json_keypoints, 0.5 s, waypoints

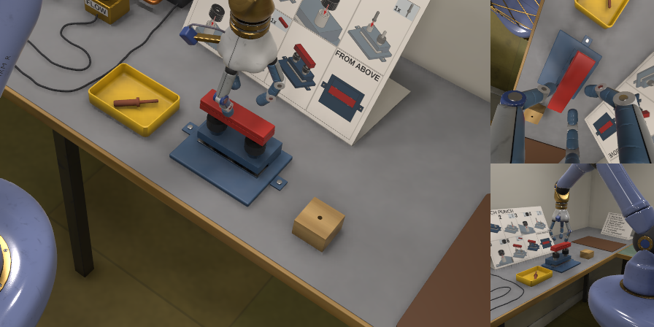R 550 -133 147, 1 0 -100, 100 1 1, 48, tips 0 -37 147, 26 15 145, -26 16 146. Base. Camera -217 -631 1104, 53 33 -78, 60 -79 8
{"arm": {"points": [549.1, -132.9, 266.7, 515.7, -133.6, 146.5, 583.9, -132.8, 146.9], "thumb": [0.0, -36.5, 146.7], "index": [25.6, 15.3, 145.5], "middle": [-25.6, 15.7, 146.0]}, "base": [0.0, 0.0, 0.000]}

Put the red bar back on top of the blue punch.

{"arm": {"points": [501.9, -133.2, 344.7, 457.9, -133.8, 224.6, 546.7, -132.8, 224.9], "thumb": [0.0, -45.3, 146.7], "index": [37.1, 21.4, 146.3], "middle": [-38.0, 21.6, 146.7]}, "base": [-0.1, 0.0, 0.000]}
